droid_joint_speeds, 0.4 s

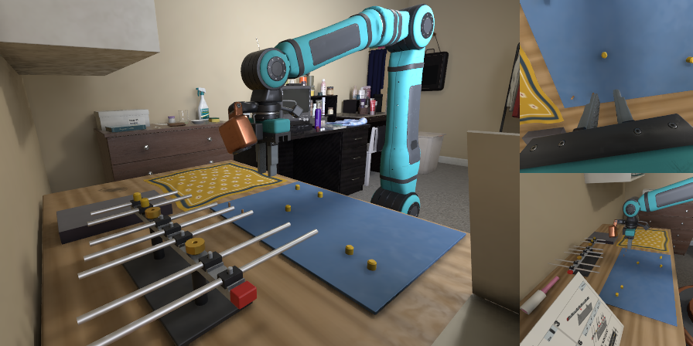R joints 19 -1 109 0 72 -8, 603 -182 131, 0 0 -100, 19 98 0, 26. Base. Camera 1112 200 303, -75 -60 -27, -62 79 -3

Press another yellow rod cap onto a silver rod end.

[-0.01, -0.07, 0.33, 0.00, -0.26, 0.01, 0.77, 0.000, 0.000, 0.000]
